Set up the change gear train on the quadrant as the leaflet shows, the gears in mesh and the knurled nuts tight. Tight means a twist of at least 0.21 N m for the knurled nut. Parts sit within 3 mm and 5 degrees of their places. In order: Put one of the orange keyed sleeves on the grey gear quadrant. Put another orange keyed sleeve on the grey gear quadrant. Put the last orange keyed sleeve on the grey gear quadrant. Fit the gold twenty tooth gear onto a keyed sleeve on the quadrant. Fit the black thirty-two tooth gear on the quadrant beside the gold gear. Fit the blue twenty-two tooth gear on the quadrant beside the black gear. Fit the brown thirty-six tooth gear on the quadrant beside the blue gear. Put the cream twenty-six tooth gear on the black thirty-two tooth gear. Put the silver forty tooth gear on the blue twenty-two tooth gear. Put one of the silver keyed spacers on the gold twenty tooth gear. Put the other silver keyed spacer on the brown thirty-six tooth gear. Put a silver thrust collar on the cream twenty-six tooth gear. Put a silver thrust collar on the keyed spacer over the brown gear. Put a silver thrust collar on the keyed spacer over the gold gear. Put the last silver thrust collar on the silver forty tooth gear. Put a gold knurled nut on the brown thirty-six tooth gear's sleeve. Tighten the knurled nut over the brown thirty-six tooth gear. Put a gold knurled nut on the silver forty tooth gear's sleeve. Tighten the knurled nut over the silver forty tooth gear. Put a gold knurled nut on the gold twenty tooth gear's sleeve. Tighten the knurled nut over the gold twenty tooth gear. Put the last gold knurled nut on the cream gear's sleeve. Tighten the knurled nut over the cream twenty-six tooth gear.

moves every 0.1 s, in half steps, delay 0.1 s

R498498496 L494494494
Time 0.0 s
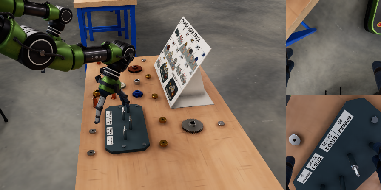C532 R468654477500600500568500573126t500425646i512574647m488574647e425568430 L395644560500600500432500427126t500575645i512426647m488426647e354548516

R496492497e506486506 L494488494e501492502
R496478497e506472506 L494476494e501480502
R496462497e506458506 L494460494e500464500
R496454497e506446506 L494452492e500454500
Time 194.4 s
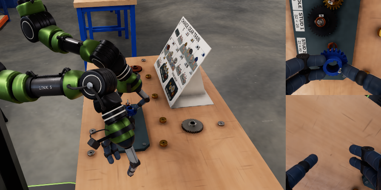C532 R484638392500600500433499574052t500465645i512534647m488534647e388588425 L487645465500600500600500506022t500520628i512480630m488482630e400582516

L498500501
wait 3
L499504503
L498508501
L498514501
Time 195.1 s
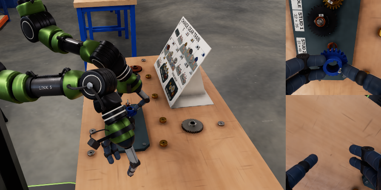C532 R484638392500600500433499574052t500465645i512534647m488534647e388588425 L487646464500600500600500506022t500520628i512480630m488482630e400582516

L496518502
L496522502
L496522502
L496522502
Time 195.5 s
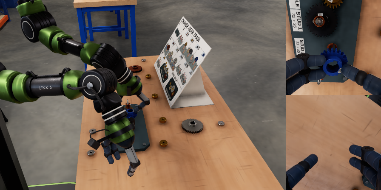C532 R484638392500600500433499574052t500465645i512534647m488534647e388588425 L487649464500600500600500506022t500520628i512480630m488482630e400582516

L498518501
L496514500
L497510499
hold
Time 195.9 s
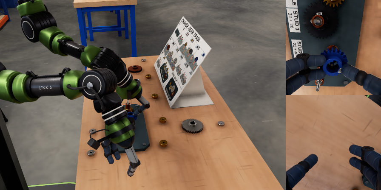C532 R484638392500600500433499574052t500465645i512534647m488534647e388588425 L487652464500600500600500507022t500520628i512480630m488482630e401582515

hold
hold
L496498502
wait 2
L497498504t500497499i500504499m500505497
L496496505
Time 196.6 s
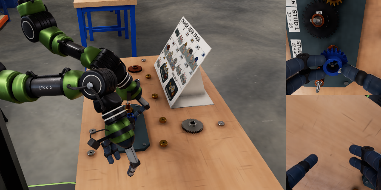C532 R484638392500600500433499574052t500465645i512534647m488534647e388588425 L487653464501600500600499506022t500520628i512480630m488482630e401582515

hold
hold
hold
L499498503
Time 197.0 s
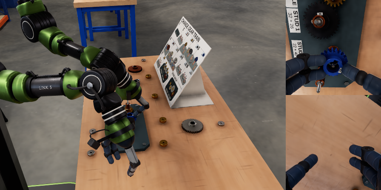C532 R484638392500600500433499574052t500465645i512534647m488534647e388588425 L487653464500600500600500506022t500520629i512481630m488482630e400582516

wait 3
L496500502
hold
L496504502
L496506502
L498508501
L498508501
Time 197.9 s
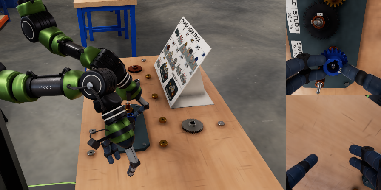C532 R484638392500600500433499574052t500465645i512534647m488534647e388588425 L486653465501600500600500506022t500520629i512481630m488482630e400582516

L496508502
L497508504
hold
L497502504
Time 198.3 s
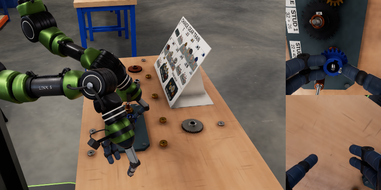C532 R484638392500600500433499574052t500465645i512534647m488534647e388588425 L487655464500600500600500506022t500521629i512481630m488482630e401582515

hold
hold
L496504502
L496508502
L496514502t500495498m500504498
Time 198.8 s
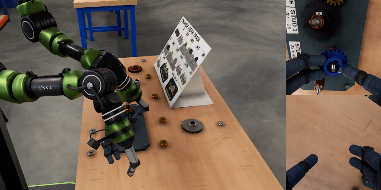C532 R484638392500600500433499574052t500465645i512534647m488534647e388588425 L486655464501600500600500507022t500521629i512481630m488483630e401582515

L496518502t500494498i500504498
L496520502t500493498i500505498m500505498
L496522502t500493497m500505497
L496522502
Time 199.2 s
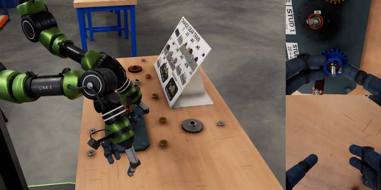C532 R484638392500600500433499574052t500465645i512534647m488534647e388588425 L486658464501600500600500506022t500520629i512481631m488482630e401582515

L497522504
L497520504
L497518504
L497514504
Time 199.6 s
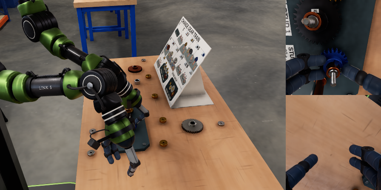C532 R484638392500600500433499574052t500465645i512534647m488534647e388588425 L487662464500600500600500506021t500520628i512481631m488482630e402581514

L497510504
L500506504
hold
hold
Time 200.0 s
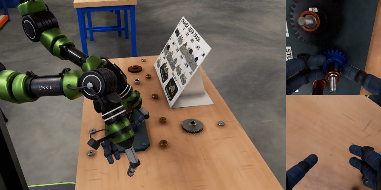C532 R484638392500600500433499574052t500465645i512534647m488534647e388588425 L487663464500600500600500506021t500520628i512481631m488482630e403581514

hold
Lt500495498i500505498m500504498
Lt500498499i500502499m500502499
Lt500501500i500499500m500499500
Lt500502500i500498500m500498500
Lt500504500i500496500m500496500
Lt500505500i500495500m500495500
Lt500506501i500494500m500493500
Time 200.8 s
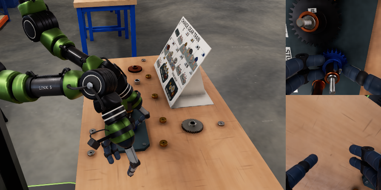C532 R484638392500600500433499574052t500465645i512534647m488534647e388588425 L487664465500600500600500506025t500522628i512479630m488480630e403581514

Lt500506501i500494500m500496500
Lt500502501i500495501
Lm500499501
hold
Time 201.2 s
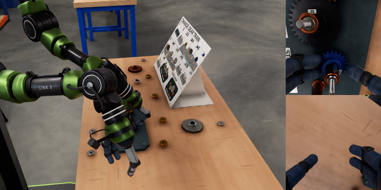C532 R484638392500600500433499574052t500465645i512534647m488534647e389588425 L487664465500600500600500507037t500528629i512473630m488474630e403581514

Li500499501
hold
Li500500501
hold
L496498502i500501500
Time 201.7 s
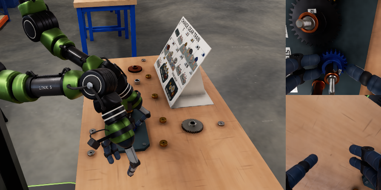C532 R484638392500600500433499574052t500465645i512534647m488534647e388588425 L487664465500600500600500506037t500527629i512472631m488474630e403581514

L496484502
L496466502
L498436501i500501500
L501412502
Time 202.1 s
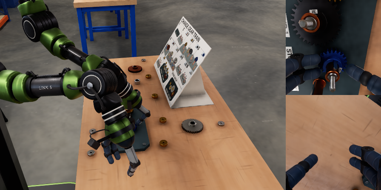C532 R484638392500600500433499574052t500465645i512534647m488534647e388588425 L487662465500600500600500506037t500527629i512473631m488474631e402581514

L501396506500498500500
L500396518500494500500
L499418546500484500500
L499444575500474500500
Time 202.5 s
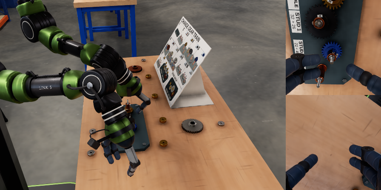C532 R484638392500600500433499574052t500465645i512534647m488534647e388588425 L487647465501600500600499508036t500527629i512474631m488474631e400582516

L496472599501464502500
L494488609501460502500
L496498613501460502500
L498502612500460500500
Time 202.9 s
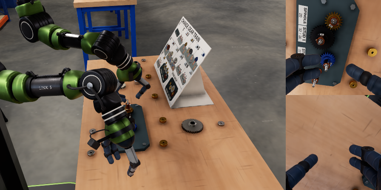C532 R484638392500600500433499574052t500465645i512534647m488534647e388588425 L487641479501600500597500524036t500527629i512474631m488474631e396584522

L500504611500460500500
L500504611500458500500
L497502615500458500500
L495500618502458499500
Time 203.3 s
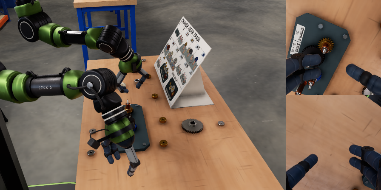C532 R484638392500600500433499574052t500465645i512534647m488534647e388588425 L487641496500600499590500545036t500527629i512474631m488474631e393585526

L494498616502460499500
L493500615503460501500
L495498614501460502500
L496496616501458502500
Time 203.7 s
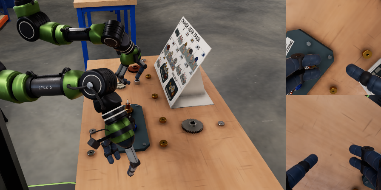C532 R484638392500600500433499574052t500465645i512534647m488534647e388588425 L487641514501600499577500563036t500527629i512474631m488474631e390586530

L498496616500458500500
L499498618502458499500
L500502615502460499500
L501504613503460501500
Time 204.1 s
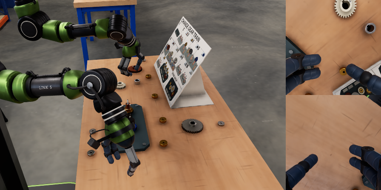C532 R484638392500600500433499574052t500465645i512534647m488534647e388588425 L487641533500600499561501579036t500527629i512474631m488474631e390586533

L498506612501460502500
L495504611501458502500
L495504611500458500500
L495504611502458499500
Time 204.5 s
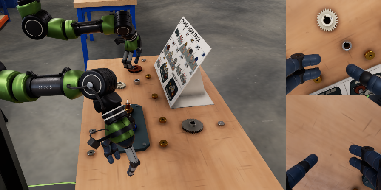C532 R484638392500600500433500574052t500465645i512534647m488534647e388588425 L487642550500600499542501591036t500527629i512474631m488474631e393586535

L496502613502460499500
L497502615503460501500
L498500616501460502500
L497500615501460502500
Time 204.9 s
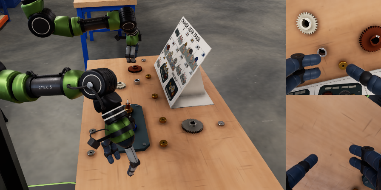C532 R484638392500600500433500574052t500465645i512534647m488534647e388588425 L487643568500600499520501598036t500527629i512474631m488474631e397585539

L498506612500460500500
L497518606502462499500
L498542590502468499500
L498564569502476499500
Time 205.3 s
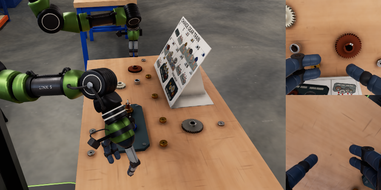C532 R484638392500600500433500574052t500465645i512534647m488534647e388588425 L487644586500600499499501600036t500527629i512474631m488474631e404583544

L498576544
L497576524502492499500
L494566510
L495552503
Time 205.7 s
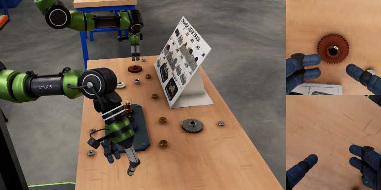C532 R484638392500600500433500574052t500465645i512534647m488534647e388588425 L487655595500600499488501599036t500527629i512474631m488474631e410580548

L495536498500500500500
L496524497
hold
hold
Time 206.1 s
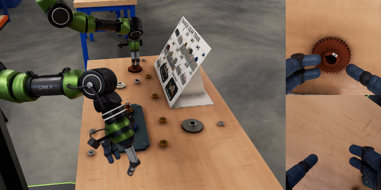C532 R484638392500600500433500574052t500465645i512534647m488534647e388588425 L487662595500600499487501599036t500527629i512474631m488474631e412579549

hold
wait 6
L498502496500498500500t500499500i500501500m500501500
L499506494500494500500t500496499i500503499m500503499
L499510494t500499499i500502499m500502499
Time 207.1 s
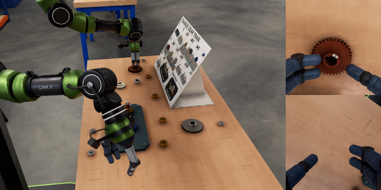C532 R484638392500600500433500574052t500465645i512534647m488534647e388588425 L487663595500600499487501599036t500527629i512474631m488474631e412579549

L498514496500494500500t500496499i500504499m500504499
L496518497t500500501i500501500m500500501
L496518497
L496516497i500499501
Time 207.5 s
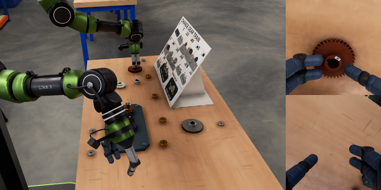C532 R484638392500600500433500574052t500465645i512534647m488534647e388588425 L487665594500600499484501599030t500524628i512477630m488477630e413578549

L496512497
L496510497
L499506498
L499504498
